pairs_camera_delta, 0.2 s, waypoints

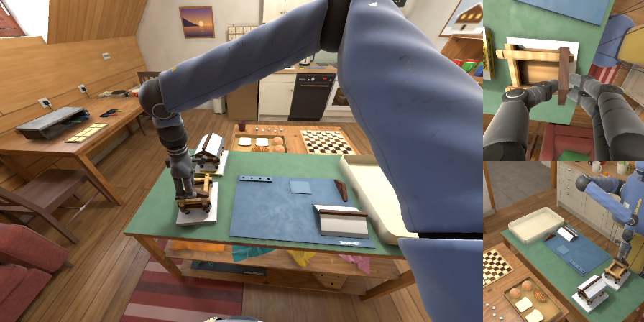R -198 112 622, 1 78 62, 8 62 -78, 13, tips 0 -19 176, 15 16 178, -15 16 178. Base. Camera 1479, -2 -76 -65

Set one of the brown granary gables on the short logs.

position x=+0 y=+8 z=+6 rotation rx=+0.1 ry=+0.8 rz=+0.4 grip=-13 thumb thumb_x=+0 thumb_y=+13 thumb_z=-5 index index_x=+0 index_y=-9 index_z=-4 middle middle_x=+0 middle_y=-10 middle_z=-4 | base forward=+0 left=+0 turn_left=+0.0
